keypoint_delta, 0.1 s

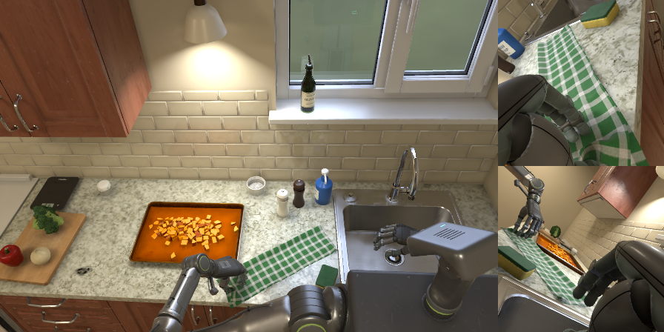R 429 1304 894, -59 79 16, -76 -61 21, 40, tips 18 26 148, 25 84 149, 5 84 149, -15 85 145, -33 88 130. L -144 1356 794, 1 100 0, -86 1 -52, 33, tips 18 -30 148, 25 -81 150, 5 -81 149, -15 -83 146, -33 -81 130. Camera 2292, -4 68 73, 100 7 0

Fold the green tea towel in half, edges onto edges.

R500500500497497501504503499t500500500i500500500m500500500r500500500l500500500 L498499498496501498504501503t500500500i500498499m500499500r500499500l500495499
